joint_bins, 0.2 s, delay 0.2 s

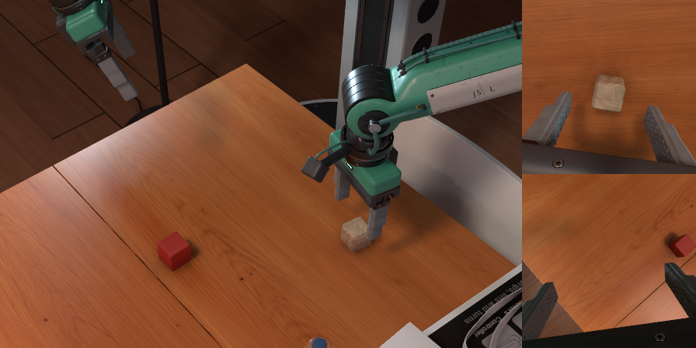R joints 80 5 -64 74 96 -100 99, 585 101 215, -27 32 -91, 51 85 14, 110. L joints -33 105 17 124 91 -69 28, 426 430 72, 0 0 -100, -22 -98 0, 75. Torso joints 526. Camera 1025 932 952, -44 -53 -72, -76 64 -1

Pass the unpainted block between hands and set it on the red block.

128 128 128 128 128 128 128 255 116 132 128 126 123 139 131 174 128
